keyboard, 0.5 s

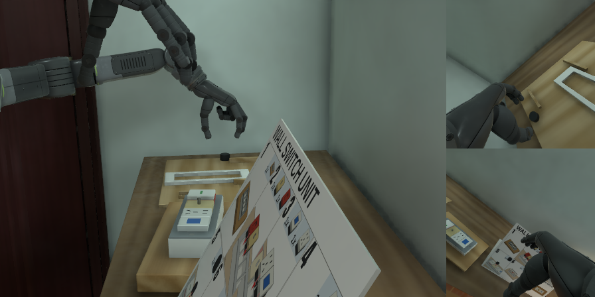R -105 89 682, 0 100 0, 100 0 5, 96, tips 15 -12 123, 21 106 124, 4 106 125, -13 107 122, -28 104 102. L -10 345 1437, 5 100 -3, -100 5 7, 58, tips 15 -10 124, 24 -83 125, 6 -83 125, -10 -41 66, -21 -39 60. Base. Camera 422, -1 26 97, 100 3 0

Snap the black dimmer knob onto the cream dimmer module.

L> d2 f25 s3 x11 thumb 0 -6 0 index 0 6 0 middle 0 5 0
